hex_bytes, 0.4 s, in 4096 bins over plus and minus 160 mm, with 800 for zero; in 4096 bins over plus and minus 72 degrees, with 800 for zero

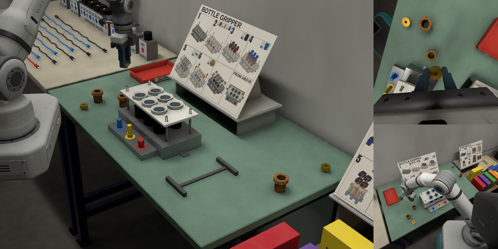R -223 735 1736, -1 100 1, 39 0 92, 28. Base. Camera 1731, 0 50 87, 100 -1 0

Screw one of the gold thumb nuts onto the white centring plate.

4406756B07FD8003BBFF1800800800
